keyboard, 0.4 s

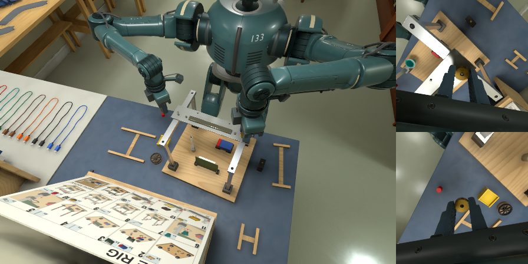R -178 666 516, 0 100 -1, 48 -1 -88, 24. L 105 545 317, 1 100 -1, 10 -1 -100, 24. Base. Camera 805, -5 86 51, 100 6 0

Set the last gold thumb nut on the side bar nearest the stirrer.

R> a19 r100 w10 e8 x24 L> x24
